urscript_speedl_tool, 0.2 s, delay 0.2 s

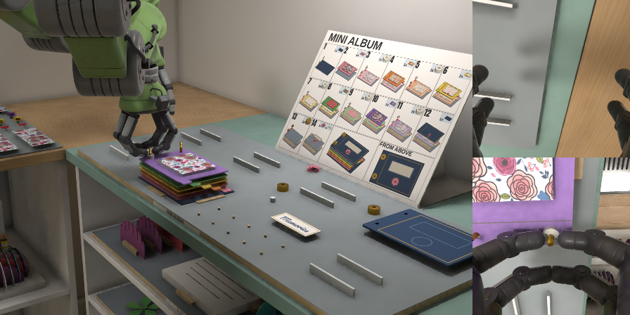R -178 421 1262, 0 100 0, -82 0 -57, 10, tips 18 -12 131, 18 13 131, -18 6 130, -18 -6 130. L -210 390 1538, 0 100 0, -68 0 74, 122, tips 18 69 147, 18 -69 147, -18 -69 147, -18 69 147. Base. Camera 1277, 0 32 95, 100 -1 0

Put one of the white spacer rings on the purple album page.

speedl(in_tool([0.000, 0.000, 0.000, 0.00, 0.00, 0.00]), a=5) # right
rq_move(227) # right
set_thumb([0.000, -0.008, 0.003]) # right
set_index([0.000, 0.015, 0.003]) # right
set_middle([0.000, 0.008, 0.003]) # right
set_ring([0.000, -0.008, 0.003]) # right
speedl(in_tool([0.000, 0.000, 0.000, 0.00, 0.00, 0.00]), a=5) # left
rq_move(11) # left
set_thumb([0.000, 0.000, 0.000]) # left
set_index([0.000, 0.000, 0.000]) # left
set_middle([0.000, 0.000, 0.000]) # left
set_ring([0.000, 0.000, 0.000]) # left
set_base([0.000, 0.000, 0.00])
